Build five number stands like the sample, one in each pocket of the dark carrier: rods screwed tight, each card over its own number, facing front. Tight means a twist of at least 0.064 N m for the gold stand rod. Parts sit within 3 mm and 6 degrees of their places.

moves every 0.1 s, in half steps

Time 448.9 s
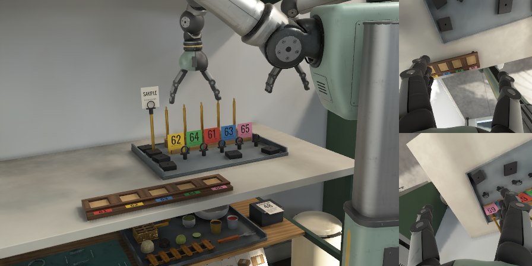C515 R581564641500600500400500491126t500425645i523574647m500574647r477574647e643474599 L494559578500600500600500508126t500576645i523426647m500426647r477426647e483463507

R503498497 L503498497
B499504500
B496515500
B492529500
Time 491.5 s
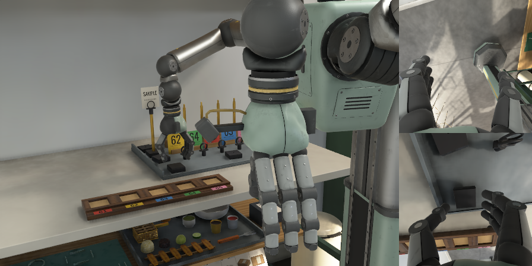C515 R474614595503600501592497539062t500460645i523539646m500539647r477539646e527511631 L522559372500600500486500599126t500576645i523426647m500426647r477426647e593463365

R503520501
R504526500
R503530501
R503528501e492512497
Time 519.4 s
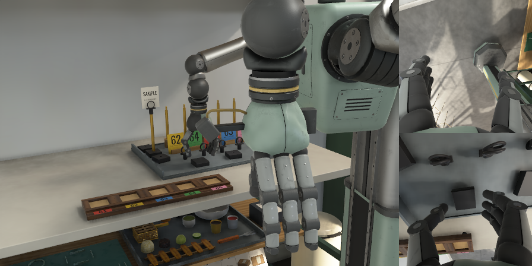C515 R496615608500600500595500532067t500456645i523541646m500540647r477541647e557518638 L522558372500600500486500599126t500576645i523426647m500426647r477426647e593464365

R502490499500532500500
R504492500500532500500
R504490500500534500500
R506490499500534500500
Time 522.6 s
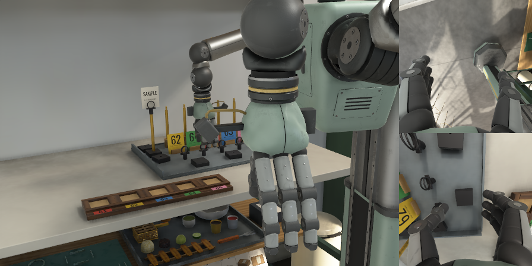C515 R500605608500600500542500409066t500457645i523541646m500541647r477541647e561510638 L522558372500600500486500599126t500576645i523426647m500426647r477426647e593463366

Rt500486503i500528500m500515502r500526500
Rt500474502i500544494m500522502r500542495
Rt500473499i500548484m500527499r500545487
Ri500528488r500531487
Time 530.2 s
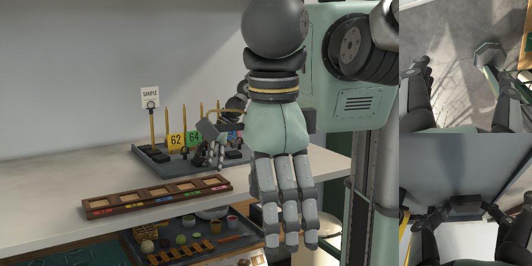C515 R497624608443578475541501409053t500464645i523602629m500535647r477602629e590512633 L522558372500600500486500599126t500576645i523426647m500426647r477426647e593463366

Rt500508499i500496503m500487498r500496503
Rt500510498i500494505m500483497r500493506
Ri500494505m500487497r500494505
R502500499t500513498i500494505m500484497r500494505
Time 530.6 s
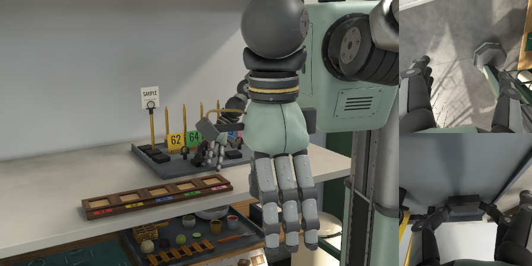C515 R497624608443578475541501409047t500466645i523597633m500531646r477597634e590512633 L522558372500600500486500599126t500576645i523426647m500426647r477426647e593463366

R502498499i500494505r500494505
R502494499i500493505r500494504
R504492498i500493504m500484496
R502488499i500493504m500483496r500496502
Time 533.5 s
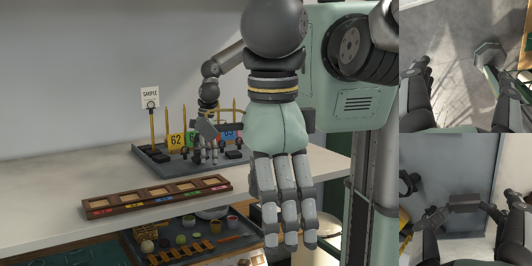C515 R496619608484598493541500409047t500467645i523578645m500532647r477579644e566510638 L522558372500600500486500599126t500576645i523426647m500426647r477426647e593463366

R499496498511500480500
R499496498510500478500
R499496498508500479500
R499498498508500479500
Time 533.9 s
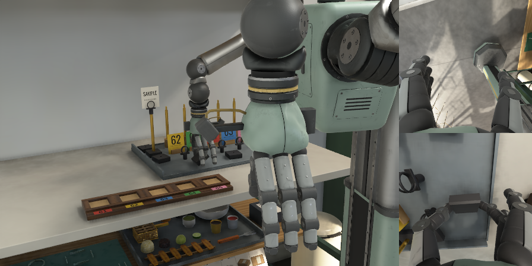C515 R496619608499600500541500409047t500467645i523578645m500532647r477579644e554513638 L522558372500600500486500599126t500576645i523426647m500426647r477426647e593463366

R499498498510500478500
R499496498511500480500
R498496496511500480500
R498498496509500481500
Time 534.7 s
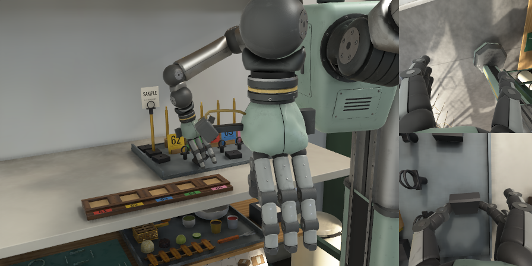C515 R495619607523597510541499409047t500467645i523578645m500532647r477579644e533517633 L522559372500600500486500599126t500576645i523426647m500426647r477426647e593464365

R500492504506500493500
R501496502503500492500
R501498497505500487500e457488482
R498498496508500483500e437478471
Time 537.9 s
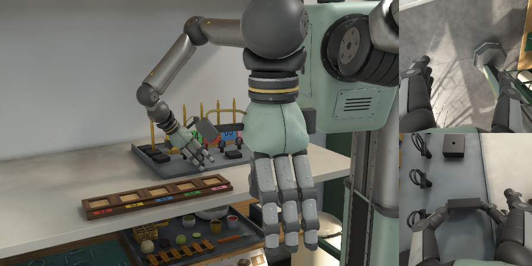C515 R494620606553582524541500409047t500466645i523579644m500531646r477578645e498508611 L522559372500600500486500599126t500576645i523426647m500426647r477426647e593464365

R494504496497500508500i500502499
R494502496496500506500m500492499r500502499
R494502496496500506500r500502499
R497502497498500505500
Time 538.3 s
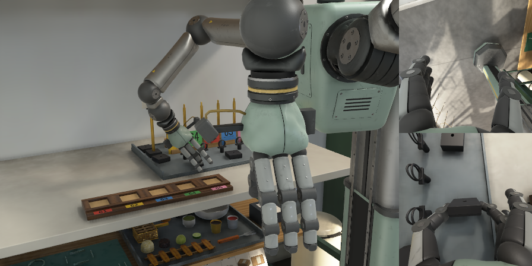C515 R492621605549584522541500409048t500466645i523580644m500531646r477580644e501508613 L522559372500600500486500599126t500576645i523426647m500426647r477426647e593464365

R499500498
hold
hold
hold
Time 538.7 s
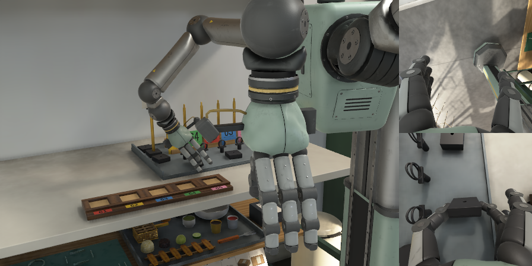C515 R492621605549585522541500409048t500466645i523580644m500531646r477581644e501508614 L522558372500600500486500599126t500576645i523426647m500426647r477426647e593464365

R502500499499500503500t500506499i500501500r500501499
R502500499498500505500
R502500499496500511500
R503500501493500514500
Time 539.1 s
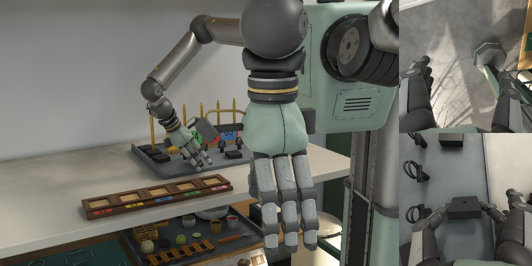C515 R492621605544588520541500409048t500466645i523582643m500531646r477582643e504507616 L522559372500600500486500599126t500576645i523426647m500426647r477426647e593464365

R502500499492500517500
R502500499491500519500e553514540
R502500499491500519500e561524545
R503500501491500519500
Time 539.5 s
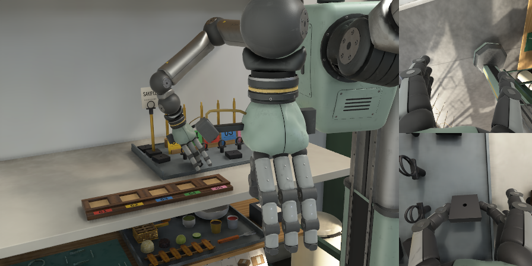C515 R491621605531594514541500409048t500466645i523582644m500531646r477582643e515510625 L522558372500600500486500599126t500576645i523426647m500426647r477426647e593464365

R501500502491500519500e563524538
R501500502491500519500
R503500503491500519500
R500498500492500521500
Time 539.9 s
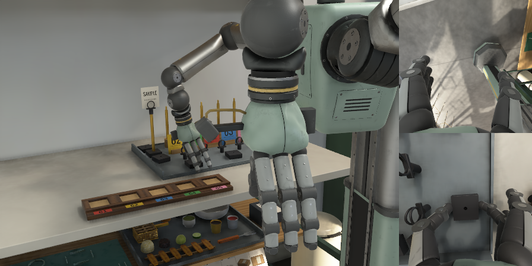C515 R491622605518598508542500409048t500466645i523582644m500532647r477582643e529514632 L522558372500600500486500599126t500576645i523426647m500426647r477426647e593464365

R503500501492500521500
R503502501492500521500
R503502501493500518500e557512514
R503502501493500514500
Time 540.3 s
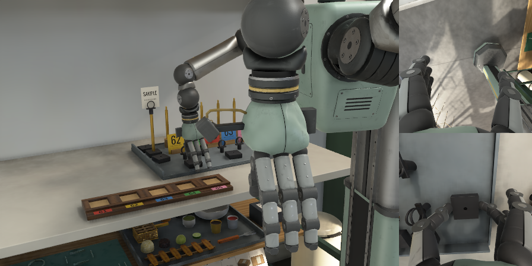C515 R491622605503600502542500409048t500466645i523582644m500531647r477582643e543518636 L522558372500600500486500599126t500576645i523426647m500426647r477426647e593464365

R500502500494500511500
R500502500
R500502500499500503500
hold
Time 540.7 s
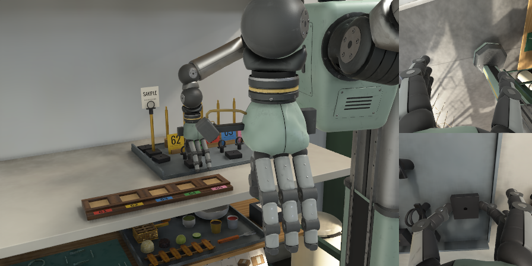C515 R491623605499600500542500409048t500466645i523582644m500532647r477582643e548519637 L522559372500600500486500599126t500576645i523426647m500426647r477426647e593463365

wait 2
R502502499t500503499m500496499
Rt500501500m500499500
Rt500499500m500501500
Rt500499500
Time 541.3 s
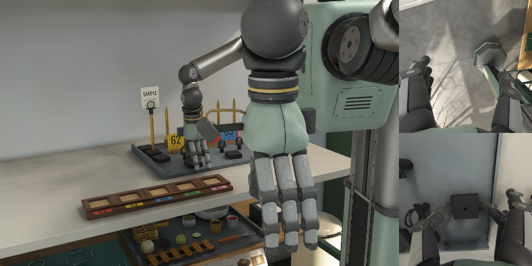C515 R490623605499600500542500409050t500465645i523582644m500533647r477582643e548519637 L522558372500600500486500599126t500576645i523426647m500426647r477426647e593463365

Rt500499500m500501500
Rt500498500m500501500
Rt500495500i500501499m500505500r500501499
Rt500493500i500511494m500506500r500510494
Rt500495500i500514492r500512493
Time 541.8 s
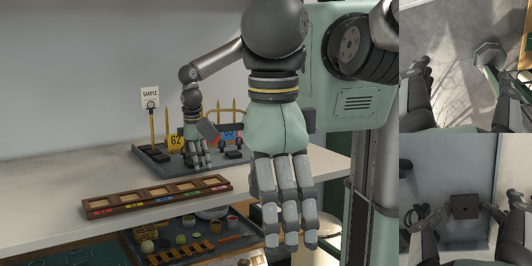C515 R490623605499600500542500409058t500461645i523584642m500537647r477584641e548519637 L522558372500600500486500599126t500576645i523426647m500426647r477426647e593463365

Ri500513491r500516490
Rt500499500i500508494r500511492
Rr500508494
Ri500505496
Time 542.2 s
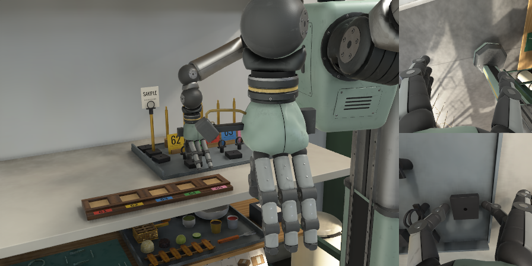C515 R490623605500600500542500409062t500459645i523597634m500539647r477600632e548519637 L522558372500600500486500599126t500576645i523426647m500426647r477426647e593463365

Ri500504497r500503498
Ri500504496
hold
Ri500504496
R502496499i500504496
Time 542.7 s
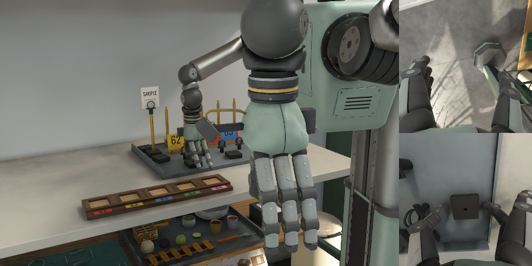C515 R490623605500600500542500409063t500459645i523599633m500539647r477603629e548519637 L522558372500600500486500599126t500576645i523426647m500426647r477426647e593463365

R503490501i500504496
R503480501
R502470499
R502462499e510492502
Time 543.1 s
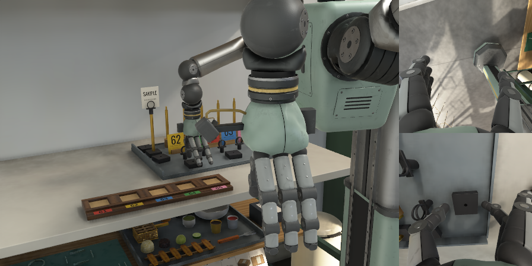C515 R490618605499600500542500409063t500459645i523598633m500539647r477603629e550520637 L522558372500600500486500599126t500576645i523426647m500426647r477426647e593463365

R504460500500502500500i500504496
R503466501
R503478501e501494502
R503486501
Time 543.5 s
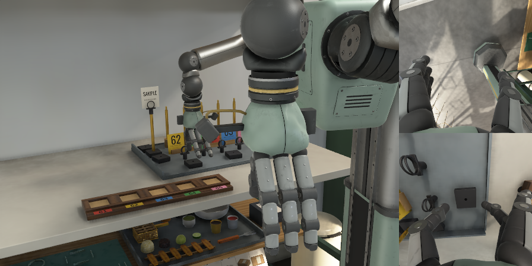C515 R491612605499600500541500409063t500459645i523598633m500539647r477603629e552519638 L522559372500600501486500599126t500576645i523426647m500426647r477426647e593463365

Ri500504496
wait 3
Ri500504496
hold
hold
R503494497
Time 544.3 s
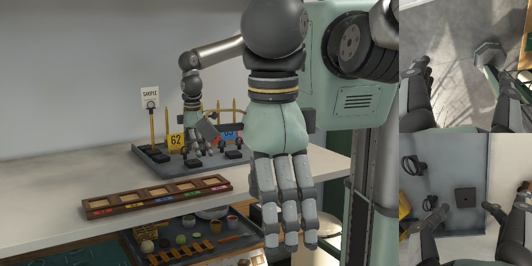C515 R491612605499600500541500409063t500459645i523597634m500539647r477603629e552518638 L522558372500600500486500599126t500576645i523426647m500426647r477426647e593463365

R502488495i500504496
R502480490497500499500
R504478485
R502482486
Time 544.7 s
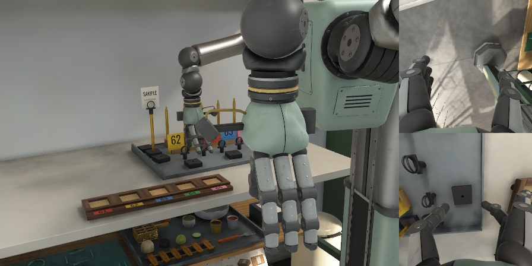C515 R491608603500600499541499409063t500459645i523597634m500539647r477602629e552518638 L522558372500600500486500599126t500576645i523426647m500426647r477426647e593463365

R502488490i500504497
hold
R502496499
R503498501i500504496
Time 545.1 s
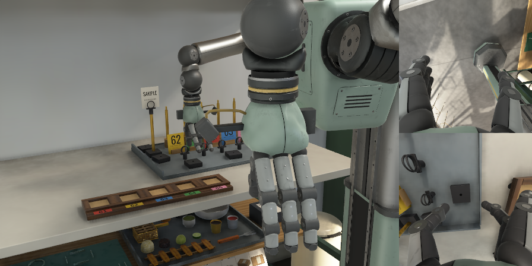C515 R491607602500600499541499409063t500459645i523599632m500539647r477602629e551518638 L522558372500600500486500599126t500576645i523426647m500426647r477426647e593463365

hold
Ri500504497
Ri500502498
Rt500498501i500501499m500502501r500499501
Rt500490503i500493505m500511502r500492506
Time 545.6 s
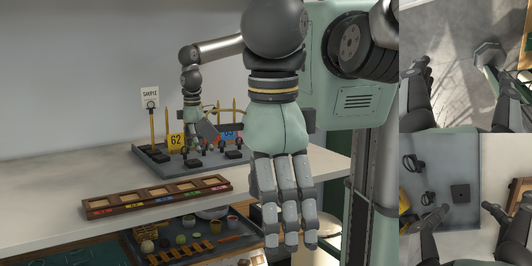C515 R491607602500600499541499409064t500458645i523601631m500540647r477602629e551518638 L522558372500600500486500599126t500576645i523426647m500426647r477426647e593463365

Rt500479503i500483511m500522502r500482512
Rt500471500i500477514m500525500r500479513
Rt500478499i500480511m500523498r500480511
Rm500515497
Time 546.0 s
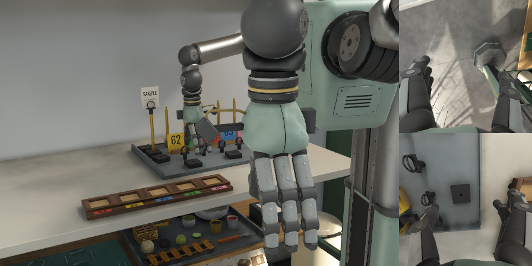C515 R491607602500600499541499409115t500433647i523580644m500566648r477581643e551518638 L522558372500600500486500599126t500576645i523426647m500426647r477426647e593463365

Rt500491497m500508498
Rt500495498
hold
Rt500502499i500496500m500496500r500496500
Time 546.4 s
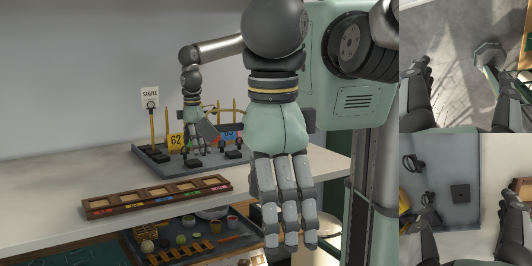C515 R491607602500600499541499409126t500426645i523574646m500573646r477575647e551518638 L522558372500600500486500599126t500576645i523426647m500426647r477426647e593463365

Rt500506500i500493500m500492500r500492500
Rt500509500i500490500m500490500r500490500
Rt500510500i500490500m500490500r500490500
Rt500509500i500490500m500490500r500490500
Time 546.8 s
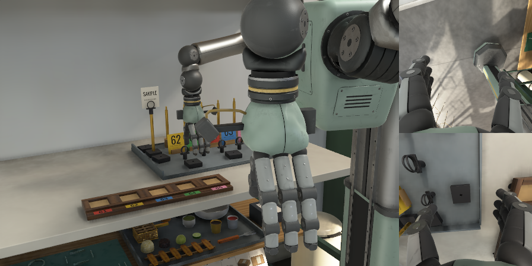C515 R491607602500600499541499409110t500435645i523563647m500562647r477563647e551518638 L522558372500600500486500599126t500576645i523426647m500426647r477426647e593463365

Rt500507500i500490500m500489500r500490500
Rt500506500i500489500m500489500r500489500
Rt500506500i500489500m500489500r500489500
Rt500507499i500489500m500489500r500489500
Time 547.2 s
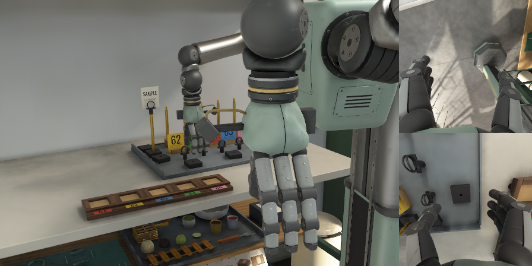C515 R491607602500600499541499409089t500442646i523551647m500549647r477551647e551518638 L522558372500600500486500599126t500576645i523426647m500426647r477426647e593463365

Rt500508499i500489500m500490500r500489500
Rt500508499i500495500m500495500r500496500
Rt500509500i500495500m500496500r500495500
Rt500510500
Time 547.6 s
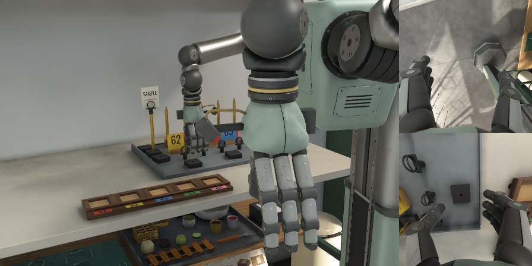C515 R491607602500600499541499409073t500451645i523542647m500541647r477542647e551518638 L522558372500600500486500599126t500576645i523426647m500426647r477426647e593463365

Rt500500501i500499500r500498500
Rt500503500i500496500m500496500r500496500
Rt500500499i500499500m500499500r500499500
Rt500504500
Rt500504500m500501500
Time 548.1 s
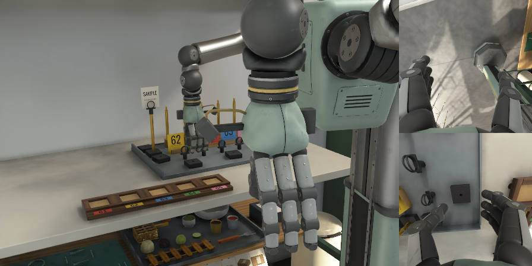C515 R491607602500600499541499409065t500456645i523539647m500538647r477539647e551518638 L522558372500600500486500599126t500576645i523426647m500426647r477426647e593463365

Rt500503500i500498500m500499500r500499500
Rt500501500i500500499m500501500r500500499
Rt500502500
Ri500501500r500501500
hold
R502500499
R500504500
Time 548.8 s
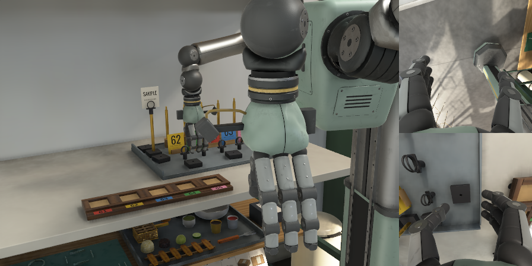C515 R491607602500600499541499409062t500459645i523539647m500539647r477539647e551518638 L522558372500600500486500599126t500576645i523426647m500426647r477426647e593463365

R499510503
R500516504
R498524505
R496530506
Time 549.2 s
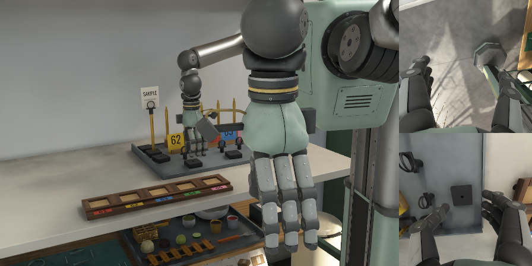C515 R490612603500600499541499409062t500459645i523539647m500539647r477539647e550518637 L522558372500600500486500599126t500576645i523426647m500426647r477426647e593463365

R498536510
R500538509
R500536504
R501528502
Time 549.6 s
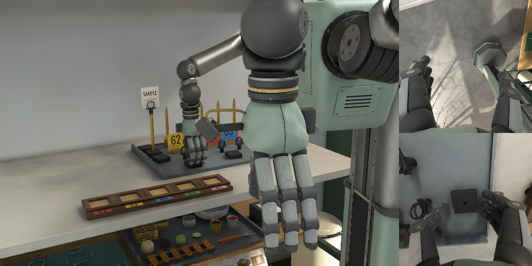C515 R490620604500600499541499409062t500459645i523539647m500539647r477539647e548517637 L522558372500600500486500599126t500576645i523426647m500426647r477426647e593463365

R503520501
R502512499
R502506499
hold
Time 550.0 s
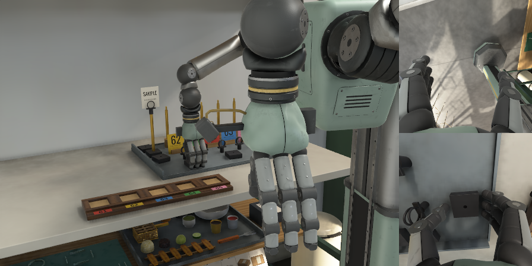C515 R490623604500600499541499409062t500459645i523539647m500539647r477539647e546517637 L522558372500600500486500599126t500576645i523426647m500426647r477426647e593463365

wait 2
Rt500503500i500497500m500496500r500496500
Rt500507500i500493500m500493500r500493500
Rt500510500i500490500m500490500r500490500
Rt500502500i500499500m500499500r500499500
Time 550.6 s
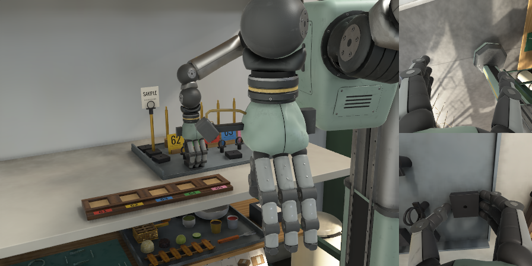C515 R490622604500600499541499409051t500464645i523533647m500533647r477533647e546517637 L522558372500600500486500599126t500576645i523426647m500426647r477426647e593463365

Rt500507499i500497500m500497500r500497500
Rt500511498i500495499m500495499r500495499
Rt500514497i500493499m500493499r500493499
Rt500512497
Rt500514497i500492499m500491499r500492499
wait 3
R503494501
R503490501
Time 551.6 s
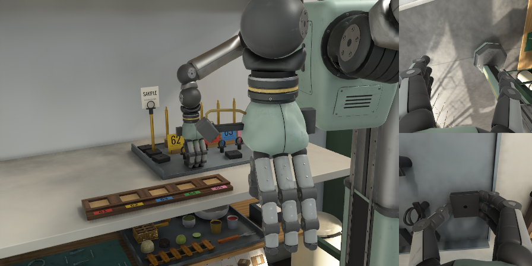C515 R490622605500600499541499409047t500467645i523532647m500532647r477532647e547517637 L522558372500600500486500599126t500576645i523426647m500426647r477426647e593463365

R502488499
R501486497
R502484499
R502480499
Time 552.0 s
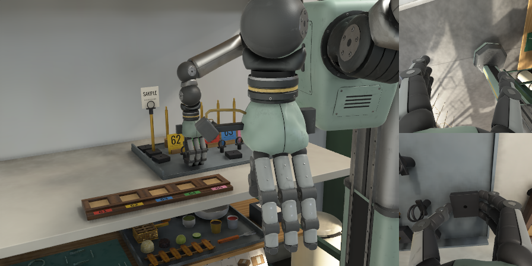C515 R490620605500600499541499409047t500467645i523532647m500532647r477532647e548517637 L522558372500600500486500599126t500576645i523426647m500426647r477426647e593463365

R502480499
R499484498
R501488497
R501488497
